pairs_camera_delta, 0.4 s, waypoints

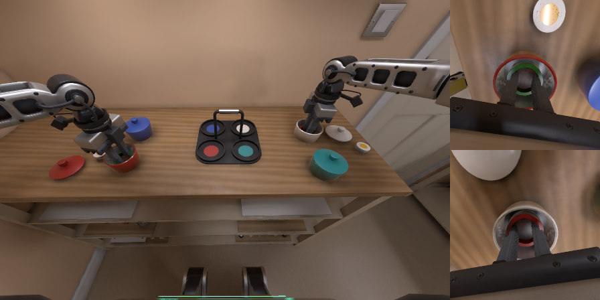R 309 -77 560, 0 66 75, -12 74 -66, 23. L -321 19 469, 0 67 75, 19 -73 65, 23. Base. Head 0 48. Camera 1276, 0 -67 -74

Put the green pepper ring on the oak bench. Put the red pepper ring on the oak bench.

R: position x=+12 y=-19 z=-38 rotation rx=+0.0 ry=-0.2 rz=+0.0 grip=+3 | L: position x=-12 y=-20 z=-37 rotation rx=+0.0 ry=+0.0 rz=+0.1 grip=+3 | base forward=+0 left=+0 turn_left=+0.0 | head pan=-0.1 tilt=+0.0
